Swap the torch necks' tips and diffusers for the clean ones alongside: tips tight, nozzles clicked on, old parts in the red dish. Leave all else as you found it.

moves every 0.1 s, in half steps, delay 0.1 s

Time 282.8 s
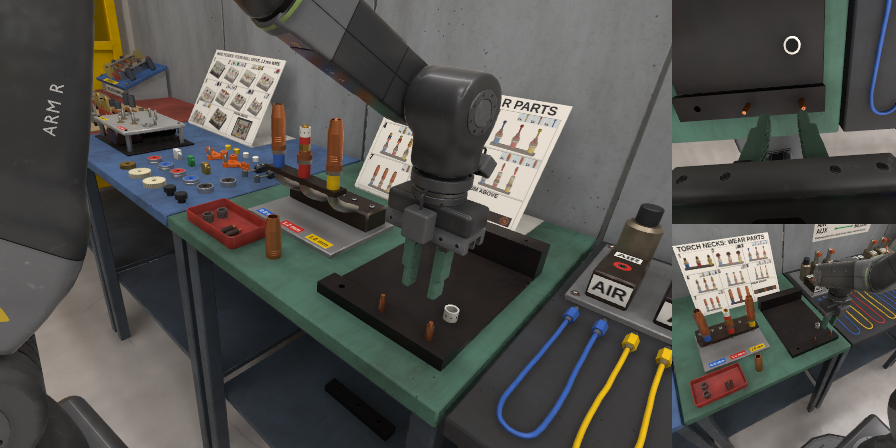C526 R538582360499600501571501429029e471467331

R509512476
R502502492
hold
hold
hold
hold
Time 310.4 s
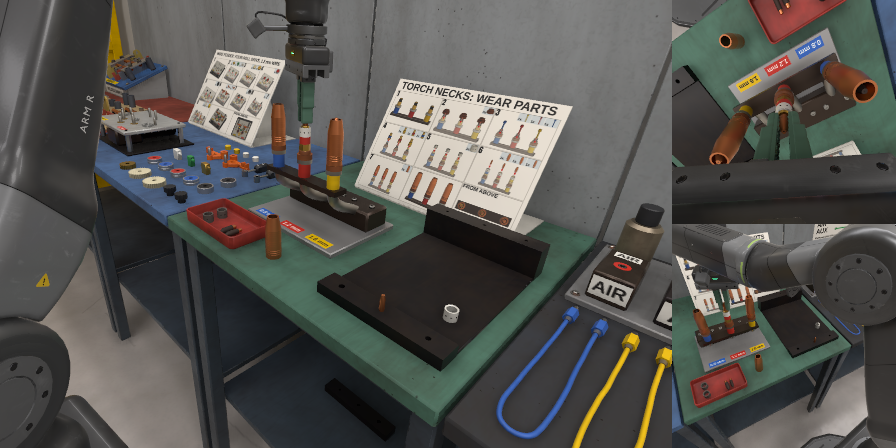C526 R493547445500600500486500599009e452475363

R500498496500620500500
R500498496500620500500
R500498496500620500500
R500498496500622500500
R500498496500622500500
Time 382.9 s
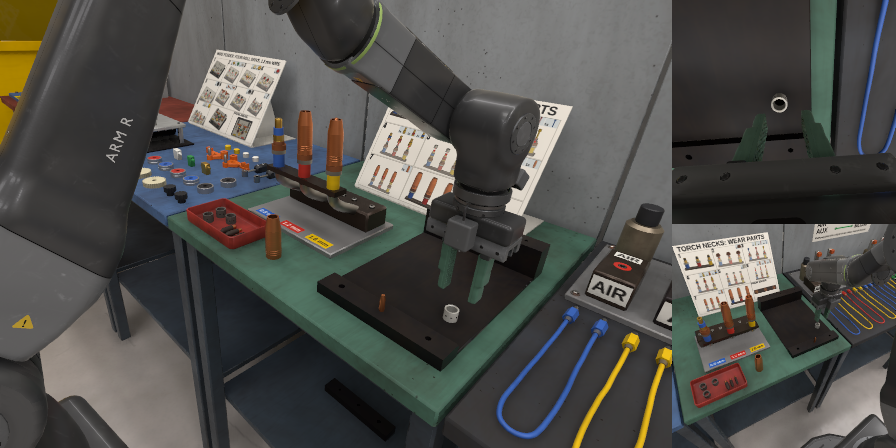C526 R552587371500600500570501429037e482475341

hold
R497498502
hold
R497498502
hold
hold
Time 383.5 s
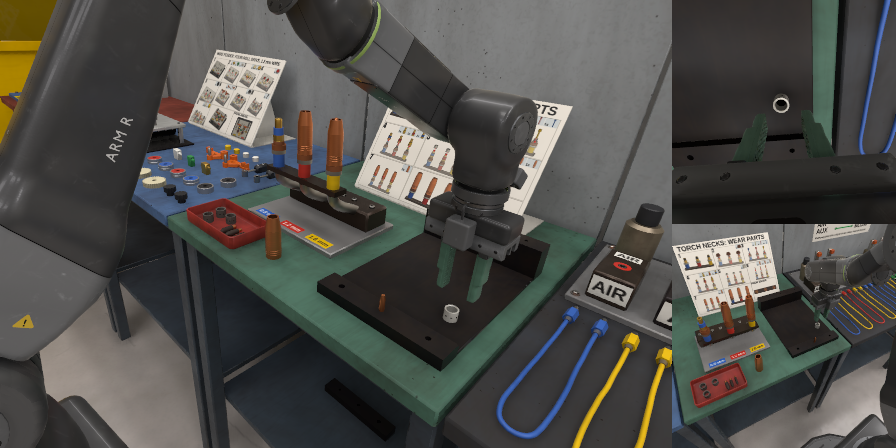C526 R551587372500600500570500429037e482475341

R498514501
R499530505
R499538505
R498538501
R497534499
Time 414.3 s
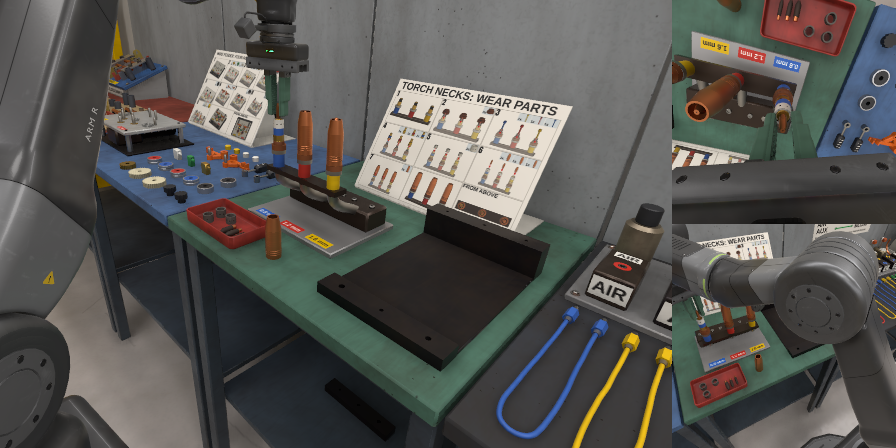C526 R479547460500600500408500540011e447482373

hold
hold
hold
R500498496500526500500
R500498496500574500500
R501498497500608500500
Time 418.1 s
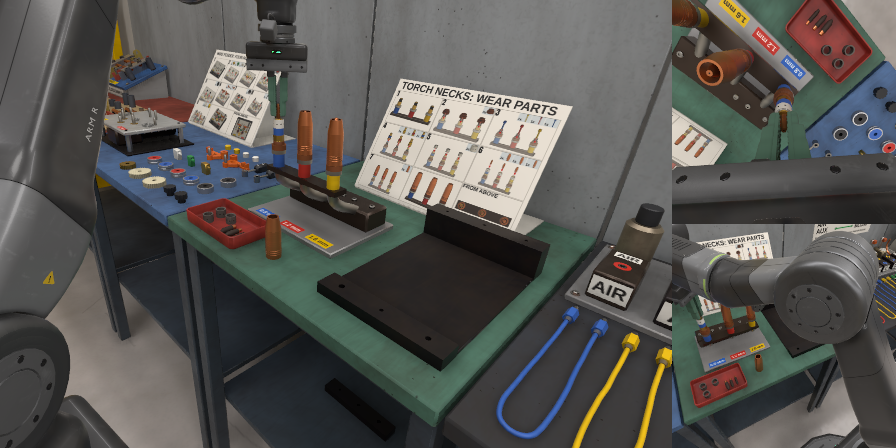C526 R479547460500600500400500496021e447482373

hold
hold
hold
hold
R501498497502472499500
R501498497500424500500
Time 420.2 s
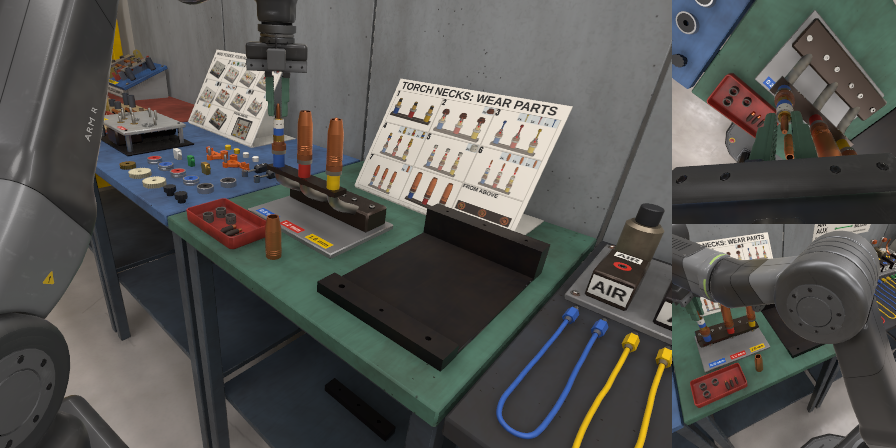C526 R479547460500600500596500528015e447482373

R501498497500380500500
R501498497500380500500
R501498497500378500500
R501498497500378500500
R501498497500380500500
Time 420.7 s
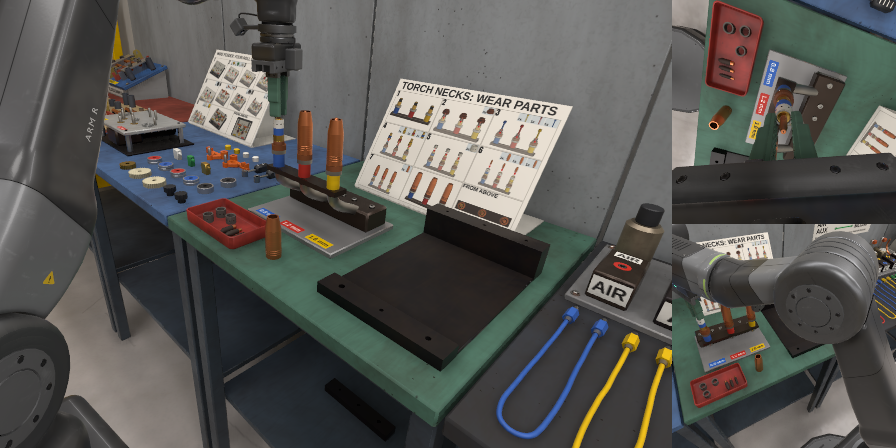C526 R479547460500600499505501600015e447482373

R501498497501380502500
R501498497501378502500
R501498497500378500500
R499500498502380499500
R498500497502406499485
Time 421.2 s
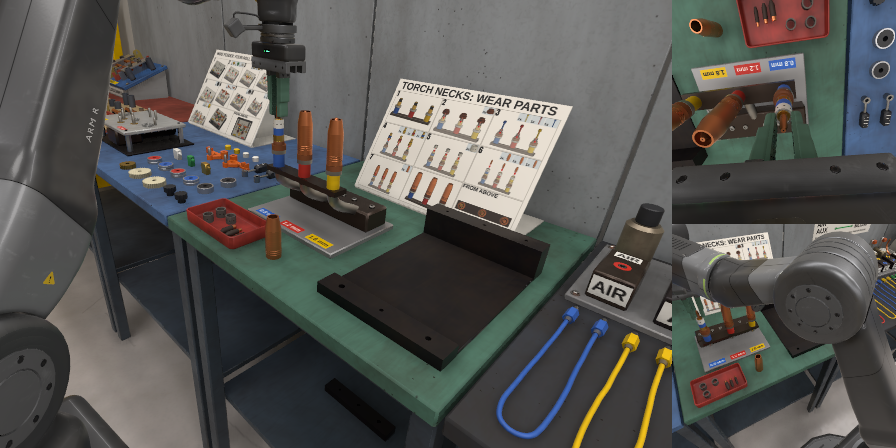C526 R479547460500600500413500550015e447482373

R500498496500454500500
hold
hold
hold
hold
R499498498500526500500
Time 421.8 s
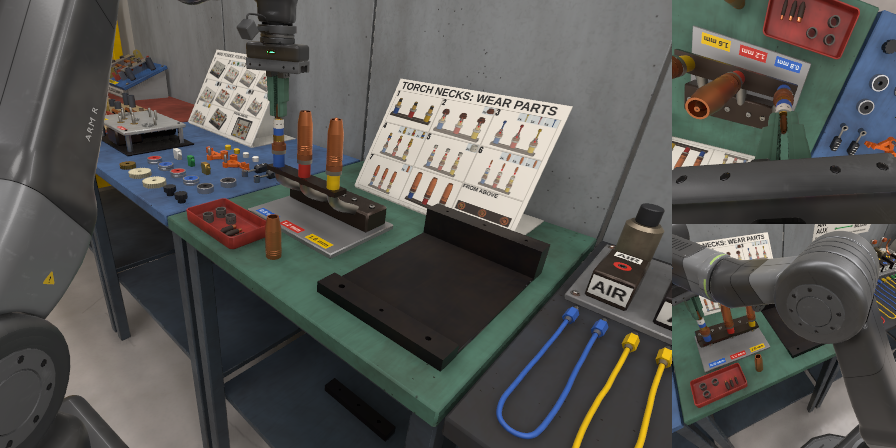C526 R479547460500600500408500540007e447482373

R499498498500574500500
R499498498500608500500
R499498498502620499500
R499498498502622499500
R499498498500622500500
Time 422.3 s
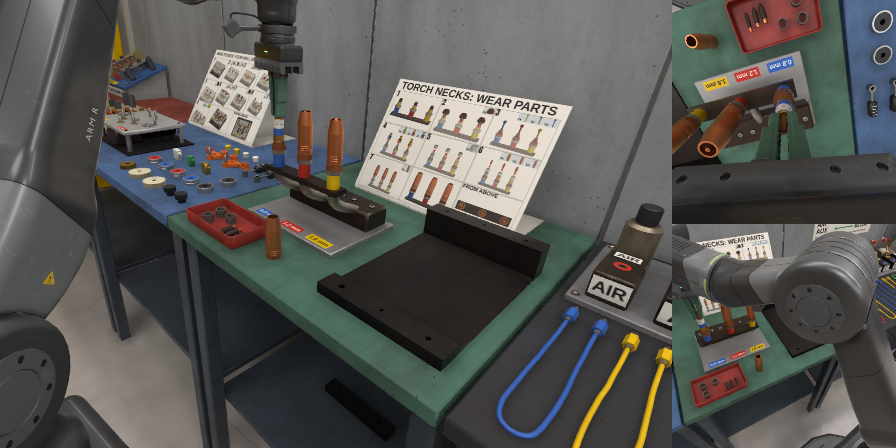C526 R479547460500600500464500593007e447482373

R499498498500622500500
R499498498500622500500
R499498498500622500500
R499498498500622500500
R499498498500622500500
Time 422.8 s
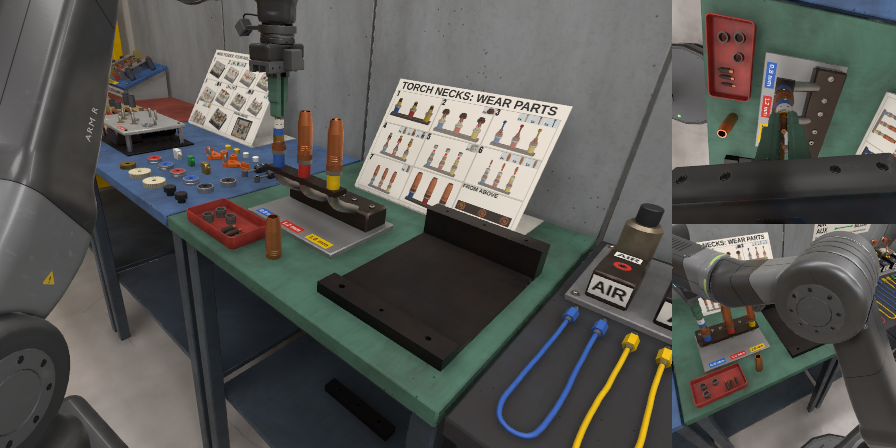C526 R479547460500600499576500565007e447482373

R499498498500622500500
R499498498500622500500
R499498498500622500500
R499498498500622500500
R499498498502622499500
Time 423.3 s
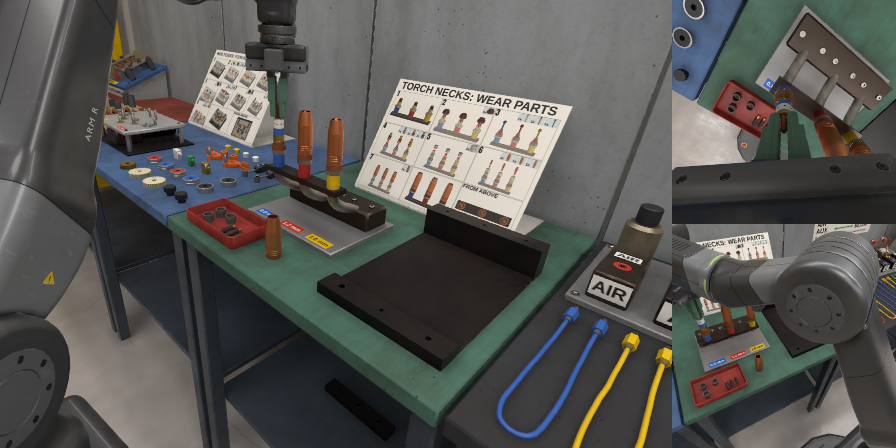C526 R479547460500600499595500470007e447482373

R502498499502622499500
R502498499501622502500
R502498499501620502500
R501498497502620499500
R501498497502622499500
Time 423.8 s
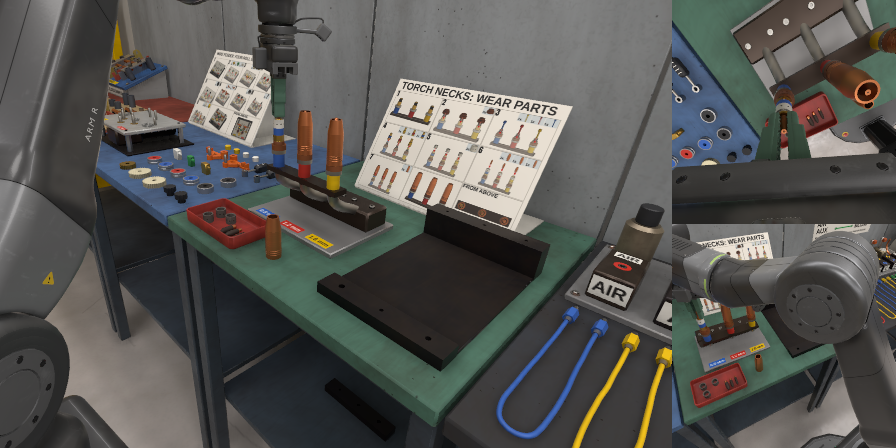C526 R479548460500600500503500400007e447482373

R501498497500622500500
R501498497500620500500
R501498497500620500500
R501498497502622499500
R501498497500622500500
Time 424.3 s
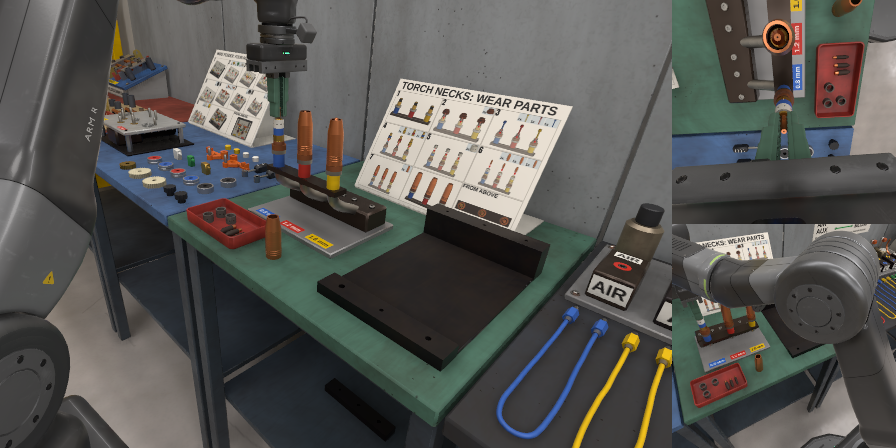C526 R479548460500600500417500445007e447482373

R501498497500594500500
R501498497500546500500
hold
hold
hold
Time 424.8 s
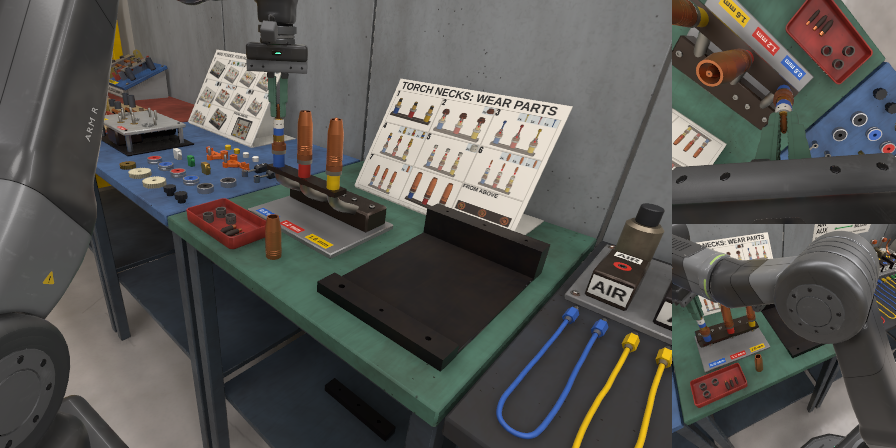C526 R479548460500600500400500496007e447482373

hold
R502496496
hold
hold
R502496496500500500515
R502496496500500500508
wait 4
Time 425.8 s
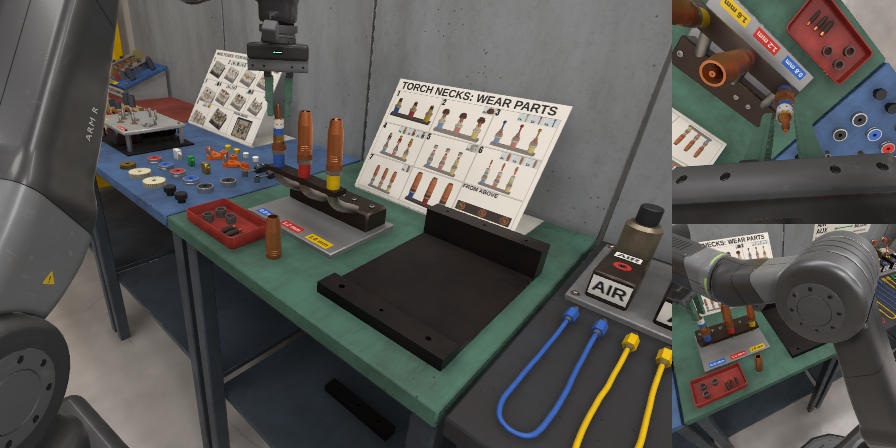C526 R480547460500600500400500495022e447482373

hold
hold
hold
hold
R500498496502474499500
R500498496502426499500
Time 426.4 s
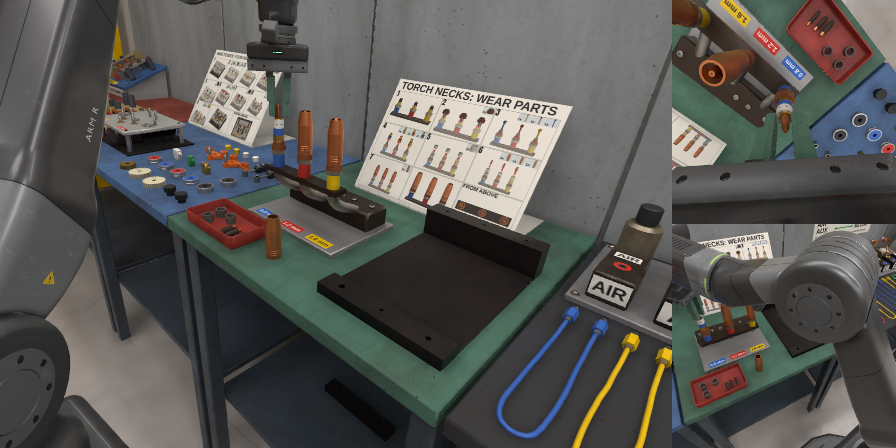C526 R479547460500600500401500488015e447481373

R500498496500392500500
R499500498500380500500
R499500498500380500500
R500498496500380500500
R501496497500378500500
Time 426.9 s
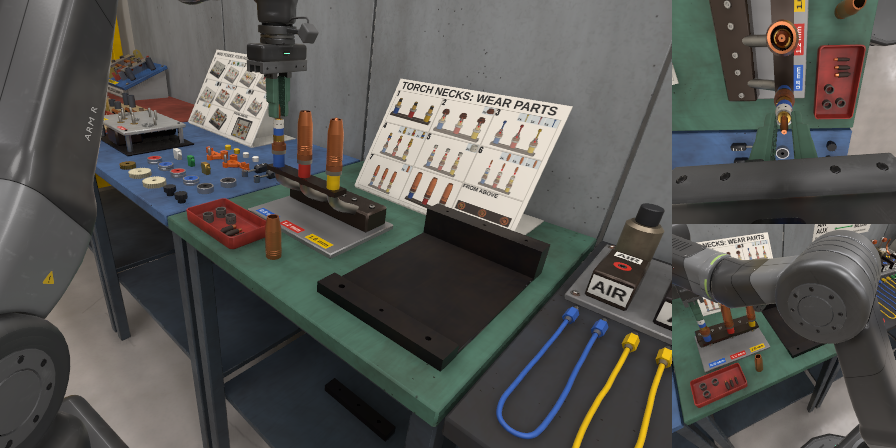C526 R479548460500600500452500412015e447481373

R501498497500378500500
R501498497500380500500
R501498497500380500500
R501496497500378500500
R501498497500378500500
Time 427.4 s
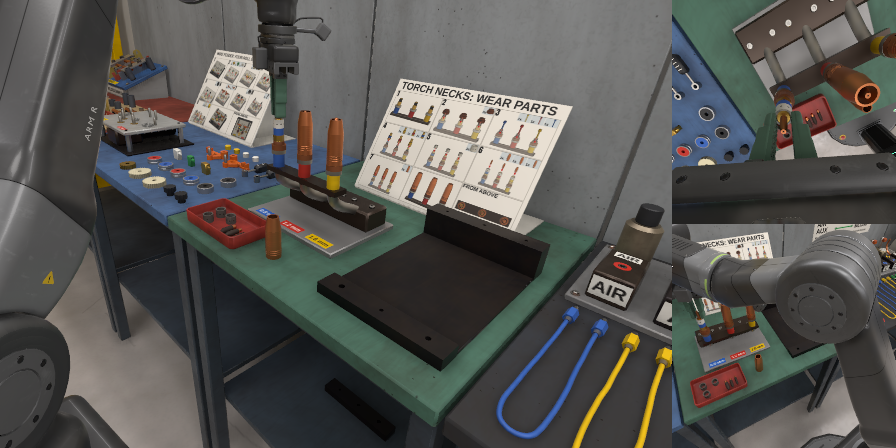C526 R479547460500600500567500426015e447481373

R501498497500380500500
R501500497500380500500
R501498497500380500500
R500498496500378500500
R500498496500378500500
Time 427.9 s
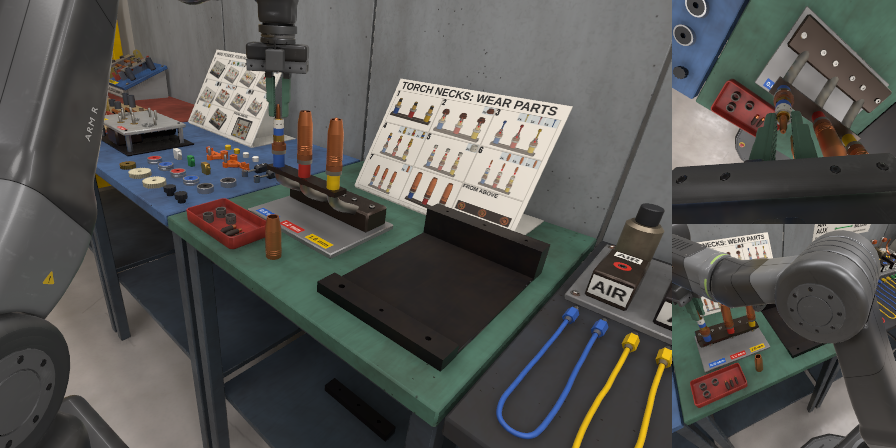C526 R479547460500600500599500517015e447482373

R501498497500380500500
R501498497500380500500
R501498497500378500500
R499498498502378499500
R499498498502380499500
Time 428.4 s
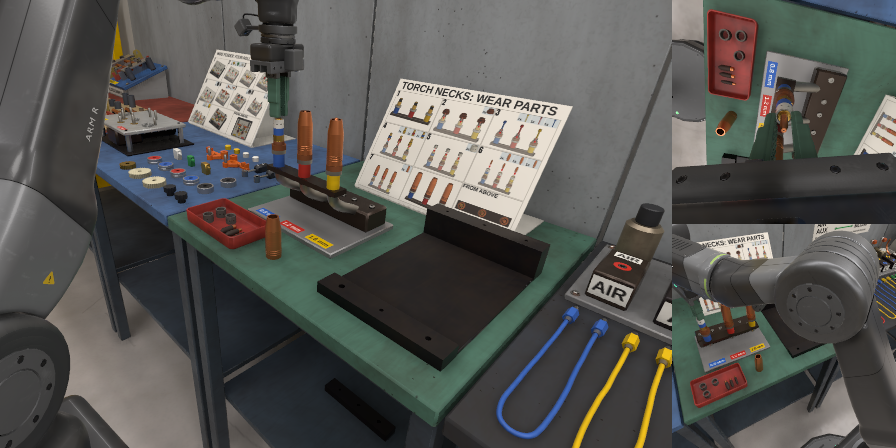C526 R479547460500600500516500599015e447482373

R501498497500380500500
R501498497500380500500
R501498497500378500500
R501498497500378500500
R501498497500406500485
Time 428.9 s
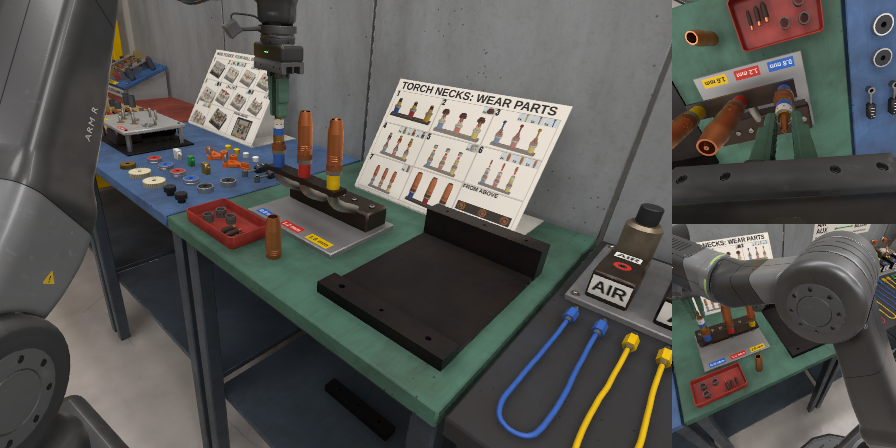C526 R479547460501600500425501566015e447482373

R501498497500454500500
hold
hold
hold
hold
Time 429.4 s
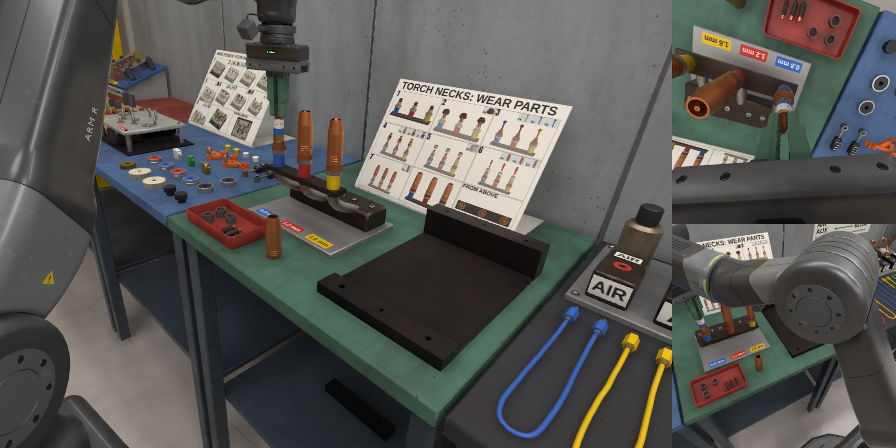C526 R479547460501600500408501539007e447482373

R502498496500526500500
R501498495500574500500
R501498495500608500500
R500498496500620500500
R500498496500622500500
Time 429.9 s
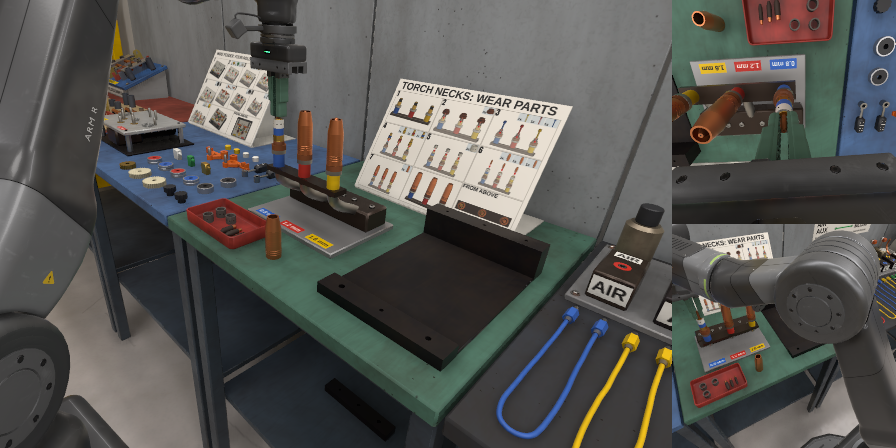C526 R479547460500600500444500583007e447482373

R500498496500622500500
R501498495500620500500
R502498496500620500500
R502498496500622500500
R501498497500622500500
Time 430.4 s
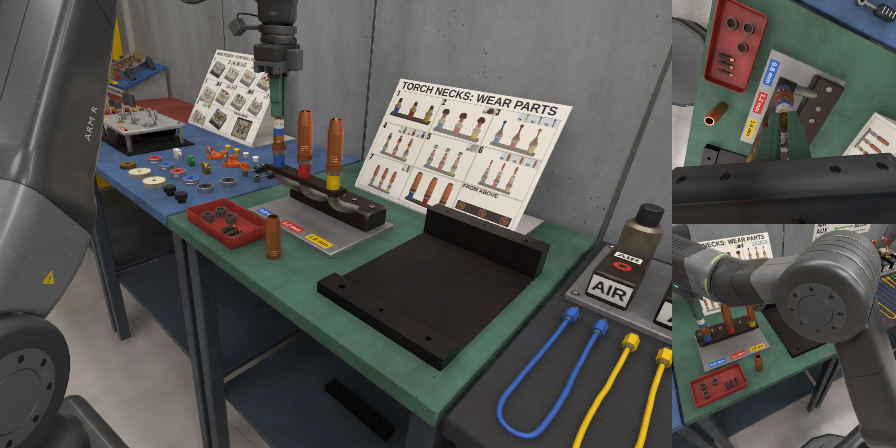C526 R479547459500600500560500580007e447481373

R501498497500620500500
R501498497500620500500
R501498497500622500500
R501500497500622500500
R501500497500620500500
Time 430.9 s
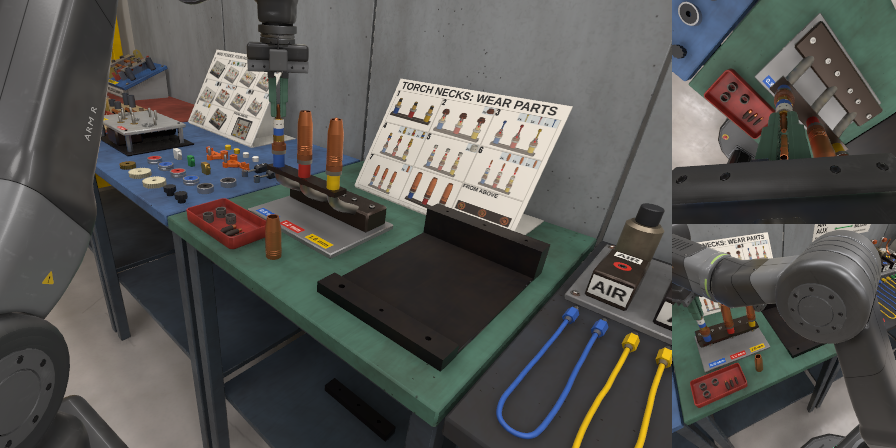C526 R479547460500600500600500491007e447481373

R501500497500620500500
R502500496500622500500
R502500496500622500500
R502500496500620500500
R502500496500620500500
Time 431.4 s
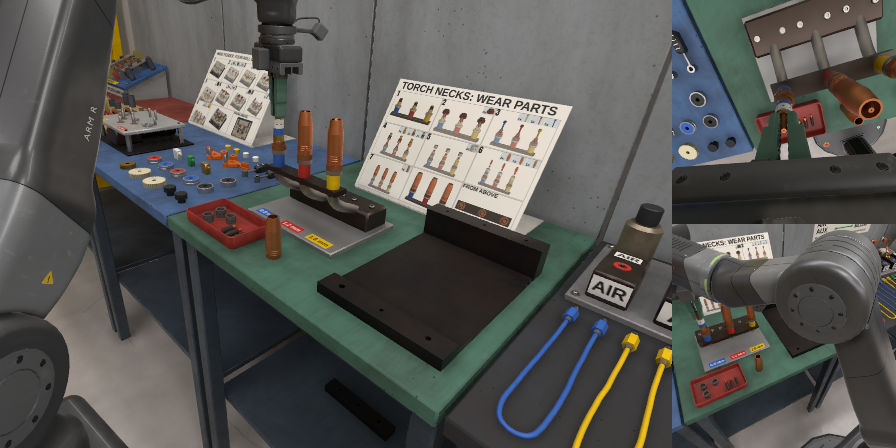C526 R479548460500600500535500406007e447481373

R502498496500622500500
R502498496500622500500
R502498496500612500500
R501498497500596500500
R501498497500586500500
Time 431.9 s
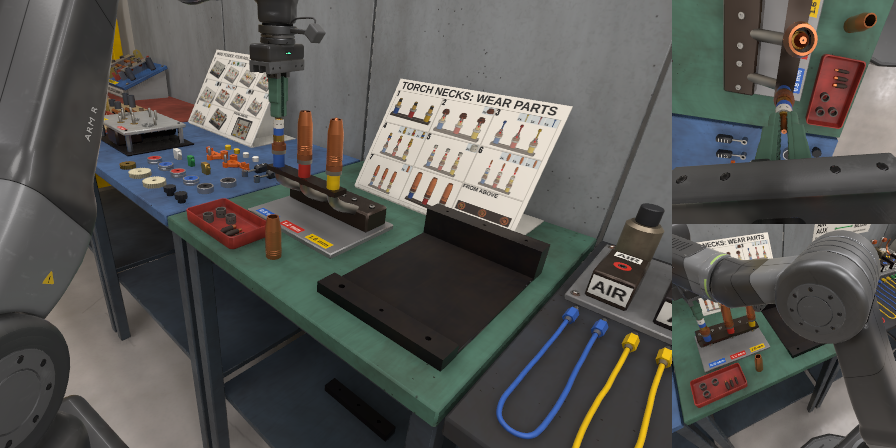C526 R479548460500600500435500424007e447482373

R499498498500582500500
R501498497500580500500
R501498497502580499500
R501498497502564499500
R501498497500532500500
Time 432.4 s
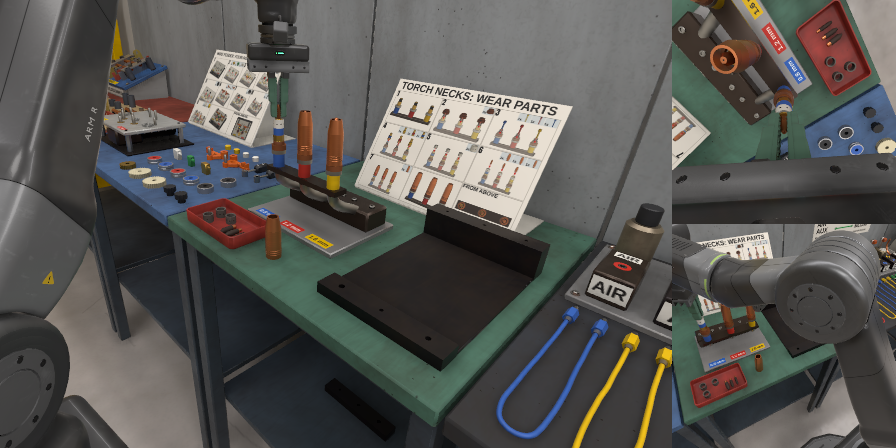C526 R479548460500600500401500488007e447481373

hold
hold
R502498496500500500514
R502498496500500500508
hold
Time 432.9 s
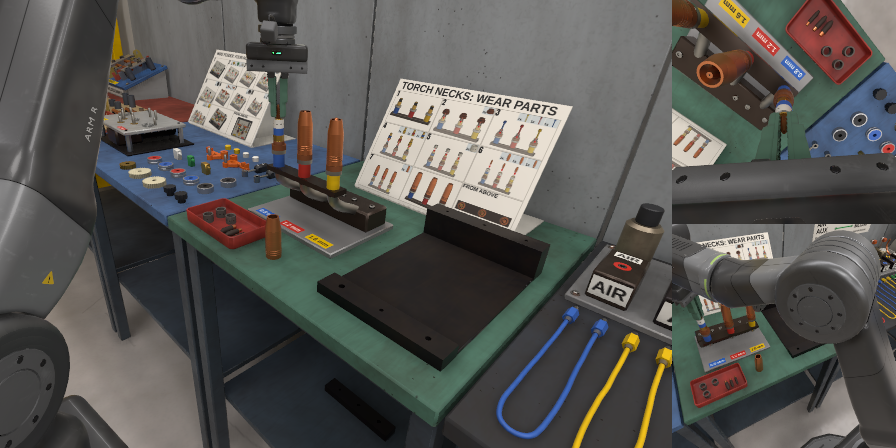C526 R479548460500600500400500496011e447481373

hold
hold
hold
R499498498500492500500
R499498498500450500500
R501498497500406500500
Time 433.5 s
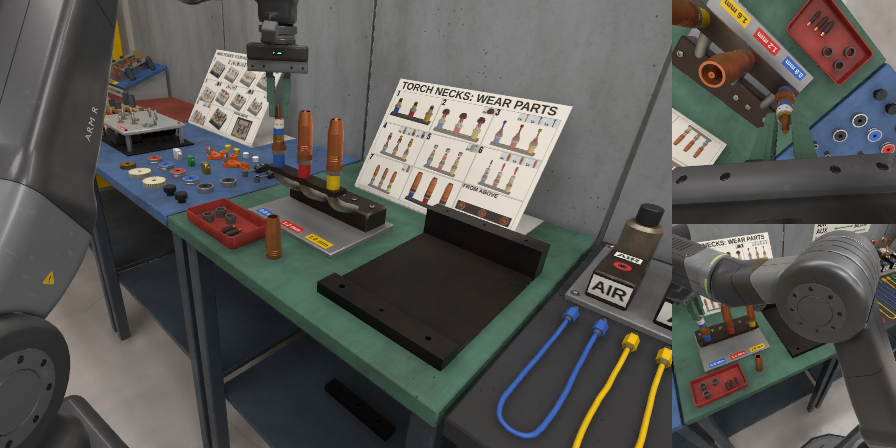C526 R479548460500600500401500489015e447482373

R501498497502384499500
R501498497500380500500
R501498497500378500500
R501500497500378500500
R501500497500378500500
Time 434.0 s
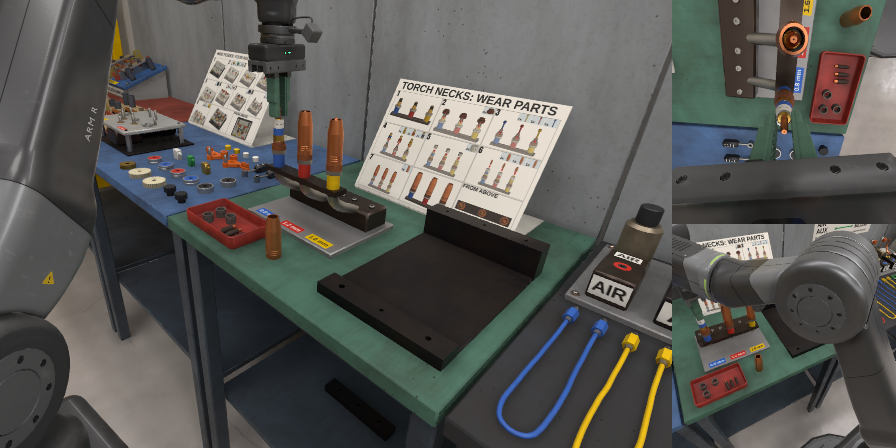C526 R479548460500600500462500407015e447481373

R499498498500380500500
R499498498500380500500
R500498496500378500500
R500498496498378501500
R501498497498380501500
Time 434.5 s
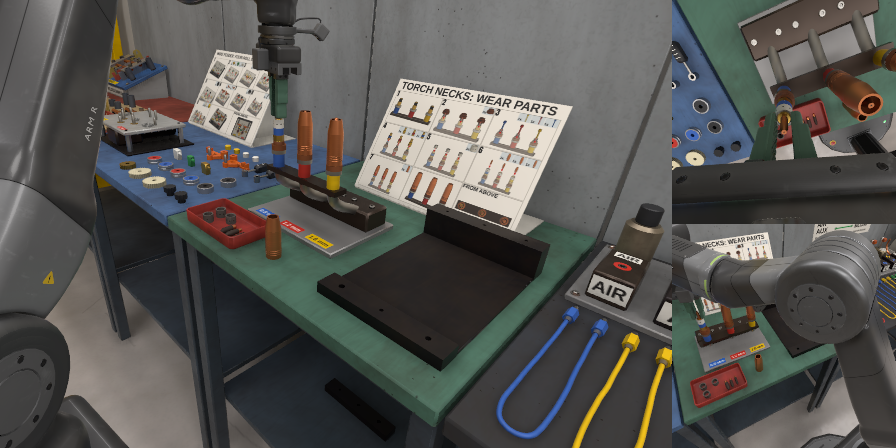C526 R479548460500600500567500426015e447481373

R501498497500380500500
R501498497500380500500
R500498496500378500500
R501500497500378500500
R501498497500380500500
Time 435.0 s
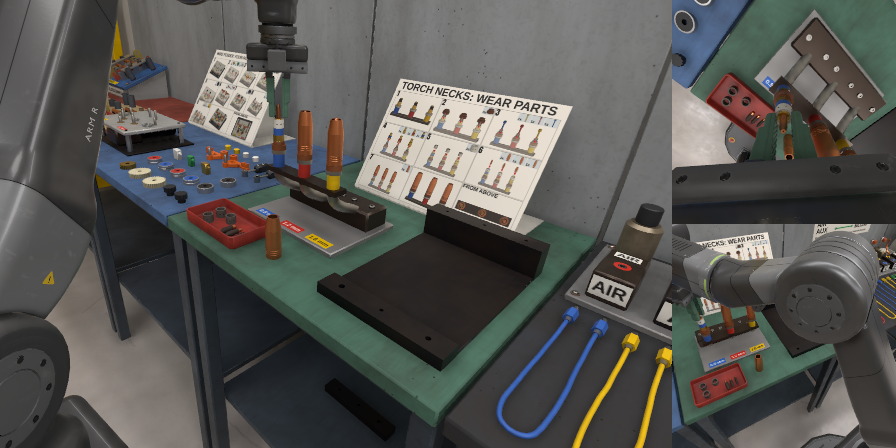C526 R479548460500600500596500529015e447482373

R501498497500380500500
R501498497500378500500
R500498496500378500500
R500498496500380500500
R501498497501380502500
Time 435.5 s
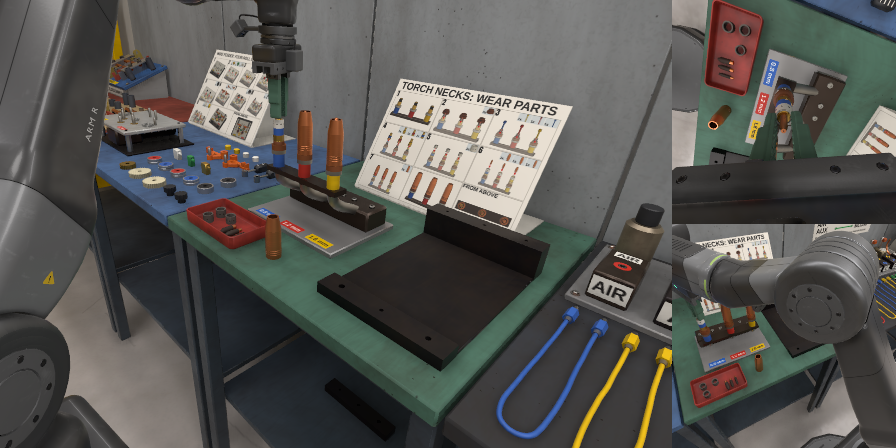C526 R479548459500600499505501600015e447482373

R501498497501380502500
R500498496500378500500
R498498497500378500500
R499498498500388500485
R501498497502430499500
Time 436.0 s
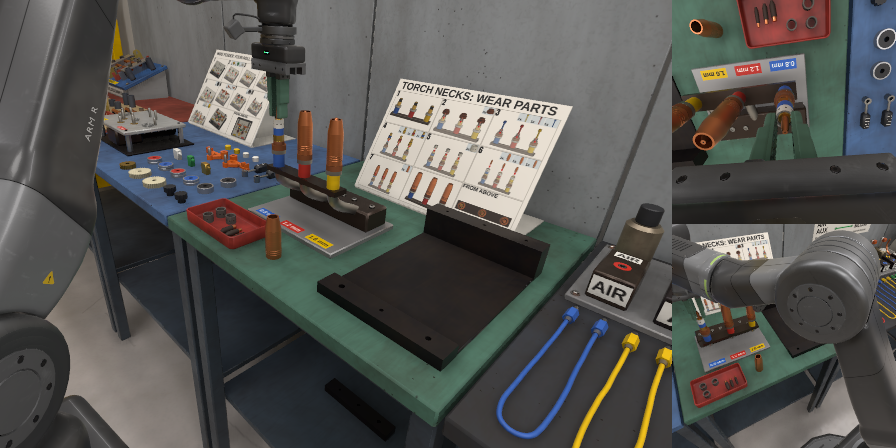C526 R479548459500600499418500558015e447482373

R501498497502474499500
hold
R501498497
hold
R501498497500508500500
